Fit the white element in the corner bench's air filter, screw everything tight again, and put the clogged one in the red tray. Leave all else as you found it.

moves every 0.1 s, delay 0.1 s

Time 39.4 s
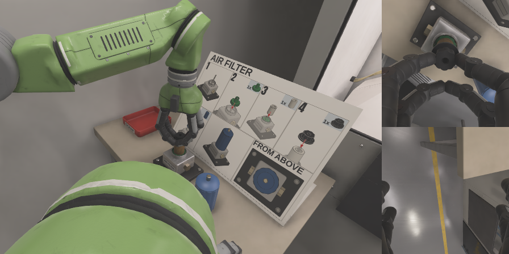C535 R512583272527594522573466559126t518426647i518574647m482574647r482426647e437545212 L499582355500600500599500483020t518517646i518482646m482494641r482505641e431528321

L508499502500443500500
L507499504500443499500
L505499506500443499500
L504498507500443500500
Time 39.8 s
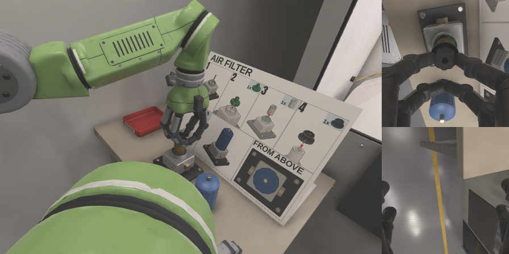C535 R512583272527594522573466559126t518426647i518574647m482574647r482426647e437545212 L503582356500600500578500562019t518516646i518481646m482494641r482505641e434532322

L503499508500443500500
L502499508501442500500
L499498508501442500500
L497499508500443500500
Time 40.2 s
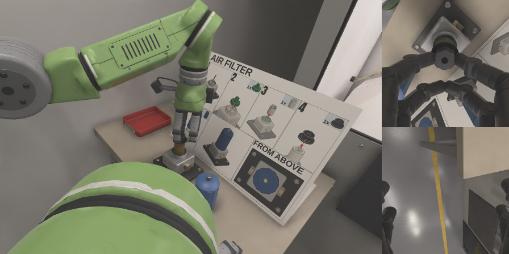C535 R512583272527594522573466559126t518426647i518574647m482574647r482426647e437545212 L504582359500600500506500600020t518517646i518481646m482494641r482505641e437535324

L496499508500443500500e500503505
Re500498500 L494499507500443500500e499504504
L493499506501443500500
L492498504500443500500
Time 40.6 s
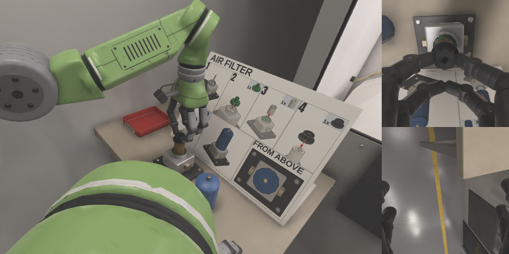C535 R512583272527594522573466559126t518426647i518574647m482574647r482426647e437545212 L503582362500600500430500571020t518517646i518481646m482494641r482505641e437538326

L491498503500443500500
L491498501500442500500
L491497499500443500500e495504498
Re501503501 L491497497500443500500e493499497
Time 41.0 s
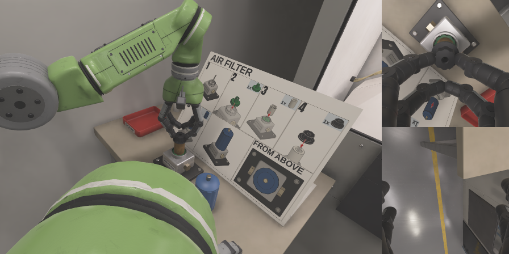C535 R512583272527594522573466559126t518426647i518574647m482574647r482426647e437545212 L499582364500600500400500496020t518517646i518482646m482494641r482505641e436542327

L492497495500443500500e494498496
L493497494500444500500e496501496
L494496494500452500500e497502497
L496496495500462500500e498502498
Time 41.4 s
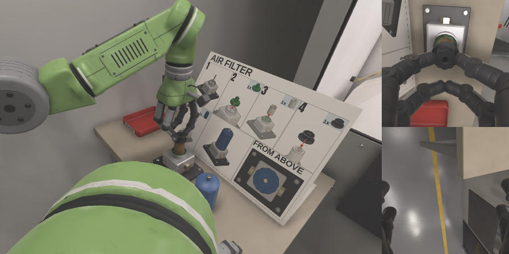C535 R512583272527594522573466559126t518426647i518574647m482574647r482426647e437545212 L496582362500600500435500424020t518517646i518482646m482494641r482505641e433543325

L498497497500479500500
L499497499500493499500
L499497500500499499500
hold
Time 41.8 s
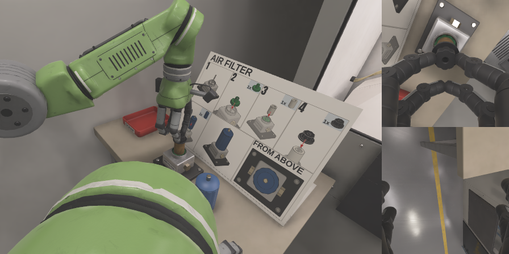C535 R512583272527594522573466559126t518426647i518574647m482574647r482426647e437546212 L496582361500600500466500406020t518517646i518482646m482494641r482505641e432544324

Lt500487495i500518493m500508497r500492497
L499497500500501500500t500495499i500506498m500503499r500497499
L499498500500502500500t500501500i500499500m500499500r500501500
L499499500500504500500i500499500
L499500501500508499500t500501499i500498500m500498500r500502500
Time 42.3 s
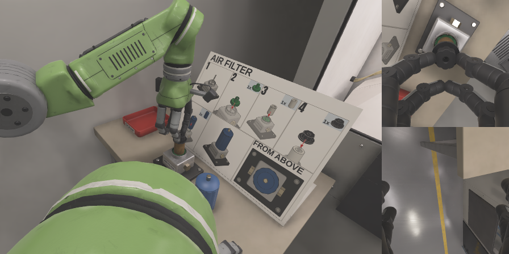C535 R512583272527594522573466559126t518426647i518574647m482574647r482426647e437546212 L496582361500600500465500406022t518519647i518481647m482493642r482506642e432544324

L499500502500517499500t500501499i500498500m500498500r500502500
L500501503500527500500t500503499i500496500m500497500r500503500
L503501504500539501500i500498500m500497500r500503500
L505500504500550500500t500501500m500494501r500507501
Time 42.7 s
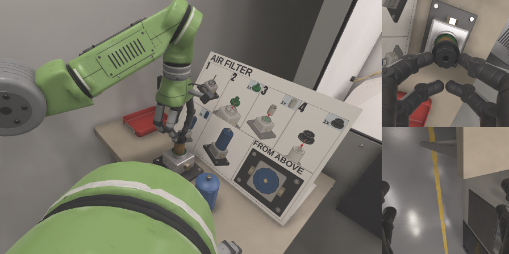C535 R512583272527594522573466559126t518426647i518574647m482574647r482426647e437546213 L496582362500600500443500418027t518521646i518478647m482491642r482509642e432543325

L506499504500555500500m500491503r500509503
L507499503500556500500t500500501m500491504r500510504
L507499500500557500500m500492503r500508503
L508499498500556500500m500495502r500505502
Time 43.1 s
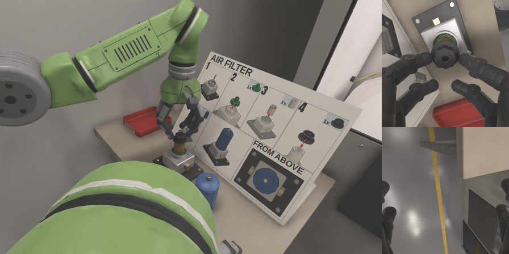C535 R512584272527594522573466559126t518426647i518574647m482574647r482426647e437546213 L499582364500600500402500480029t518522646i518477647m482483645r482517645e434539326

L507499497500556500500m500497501r500503501
Re501501501 L507499496500556500500e504487499
L506499494500557499500m500499500
L504499493500557499500
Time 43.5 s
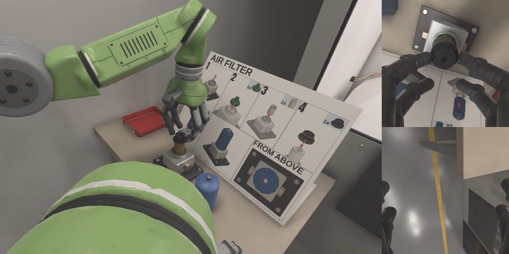C535 R512584272527594521573466559126t518426647i518574647m482574647r482426647e437546213 L502582363499600500419499558030t518523647i518477647m482478646r482522646e436534326

L502500492500556500500
L502499491500556500500
L500499490500556500500
L498499491500556500500
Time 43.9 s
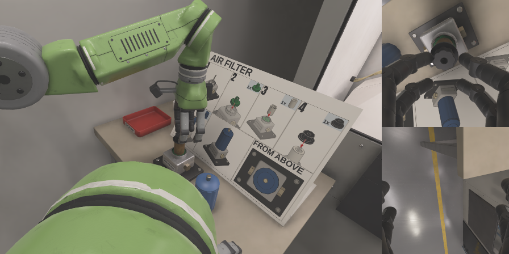C535 R512584272527594522573466559126t518426647i518574647m482574647r482426647e437546213 L504582360500600500488500599030t518523647i518477647m482477646r482522647e436531325

L496499492500556500500
L495499492500556500500
L493499493500556500500
L492499495500557500500
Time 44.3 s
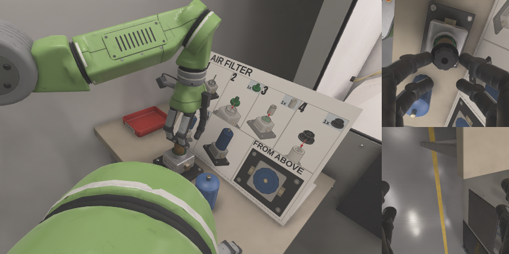C535 R512584272527594522573466559126t518426647i518574647m482574647r482426647e437546213 L503582357500600500564500577030t518523647i518477647m482477646r482522647e434528322

L491499496500557500500
L491500497500556500500
L490500499500556500500e493500498
L491499502500556500500e494503499
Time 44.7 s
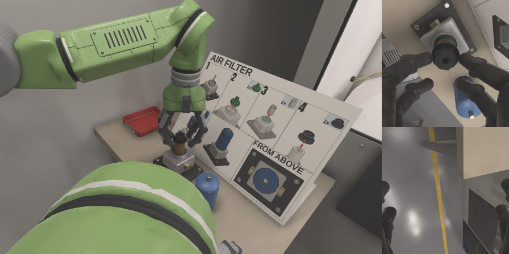C535 R512583272527594522573466559126t518426647i518574647m482574647r482426647e437546213 L500582355500600500600500505030t518523647i518477647m482477646r482522647e431526321

L492499504500556500500e496502500
L492499505500557500500e497502501
L493499505500556500500e497501502
L494499506500555500500e499501502
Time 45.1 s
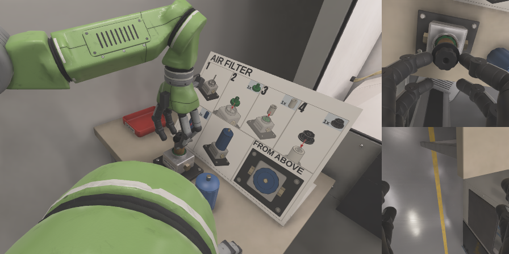C535 R512583272527594522573466559126t518426647i518574647m482574647r482426647e437546213 L497582356500600500571500430030t518523647i518477647m482477646r482522647e428527320

L496500506500547500500e501499503
L498500505500537500500
L499499503500521500500
hold
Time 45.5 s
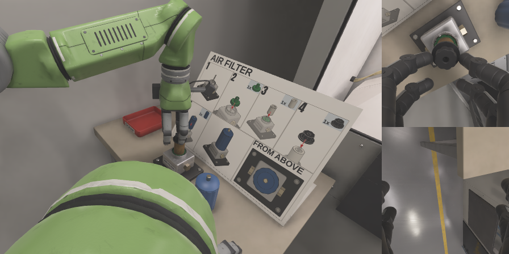C535 R512583272527594522573466559126t518426647i518574647m482574647r482426647e437546213 L495582359500600500510500401030t518523647i518477647m482477646r482522647e428526321

L499499499500501500500
L499499499
hold
Lt500496500i500503500m500502500r500497500
L499500499500499500500t500494500i500505500m500508500r500495500
L499500499500497500500t500494500i500505500m500506500
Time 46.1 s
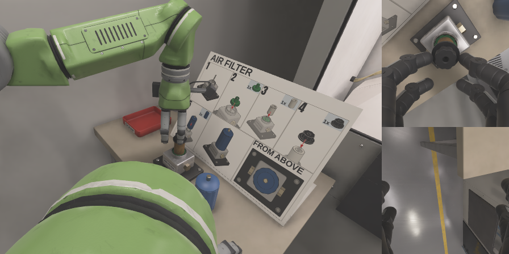C535 R512583272527594522573466559126t518426647i518574647m482574647r482426647e437546213 L495582359500600500504500400029t518522647i518478647m482478646r482522647e428526321

L499499499500495500500t500499500i500505500r500495500
L499499499501493500500t500500499i500500499m500505500r500495500
L499500497501484500500t500497499i500502499m500501500r500499500
L500500495500473500500t500489497i500511496m500509497r500492497
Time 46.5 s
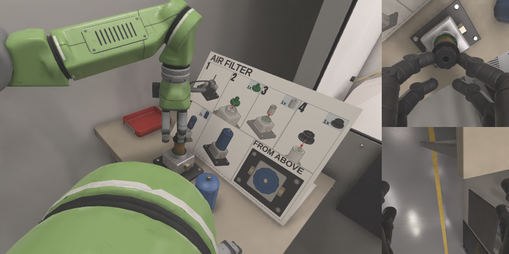C535 R512583272527594522573466559126t518426647i518574647m482574647r482426647e437546213 L495582359500600500510500401024t518520647i518481647m482484646r482516647e428526321

L502499494500460500500t500483494i500520492m500517492r500484492
L503499493500450500500t500480492i500526489m500522489r500478489
L505499494500445500500m500515492r500484492
L506499495500444500500i500526489m500513494
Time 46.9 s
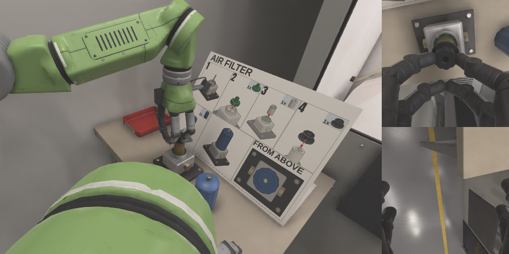C535 R512583272527594522573466559126t518426647i518574647m482574647r482426647e437546213 L496582356500600500560500420020t518517647i518482646m482495642r482506642e428529320

L507499497500444500500
L508499498500443500500
L508499500501443500500
L507499502501444500500
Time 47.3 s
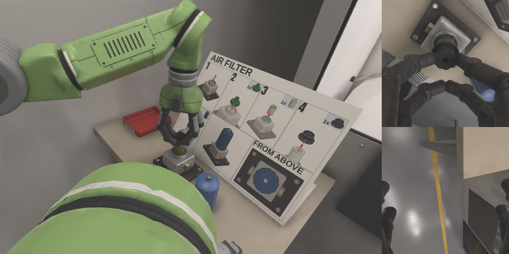C535 R512583272527594522573466559126t518426647i518574647m482574647r482426647e437546213 L499582355500600500599500490019t518517647i518482646m482495642r482506642e432533321

L507499504500444499500
L506499505500443499500
L504499506500444500500
L503499508500444500500
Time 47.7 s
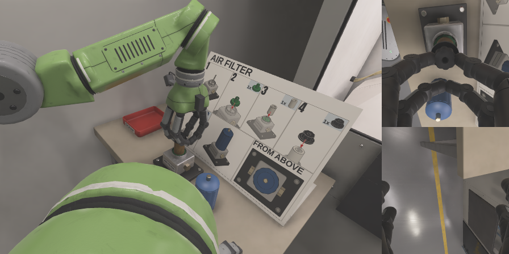C535 R512584272527594522573466559126t518426647i518574647m482574647r482426647e437546213 L503582356500600500575500566019t518517647i518482647m482495642r482506642e435536323

L502499508500443500500
L500499508501443500500
L498499509500444500500
L496499508500444500500
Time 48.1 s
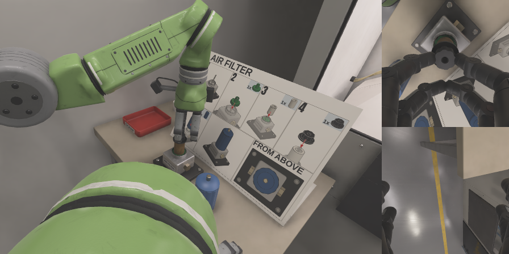C535 R512584272527594522573466559126t518426647i518574647m482574647r482426647e437546213 L504582359500600500502500600019t518517647i518482647m482495642r482506642e438539325

L495499508500444500500
L493499507500444500500
L492499505500443500500e499505502
L491499504500444500500e497502501
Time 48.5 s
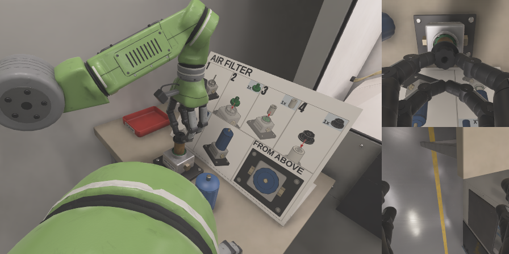C535 R512584272527594522573466559126t518426647i518574647m482574647r482426647e437546213 L503582363500600499428500569019t518517647i518481647m482495642r482506642e438542327

Re501500501 L490498502500444500500e495499499
L490498500500444500500
L491498498500444500500
L491497497500444500500
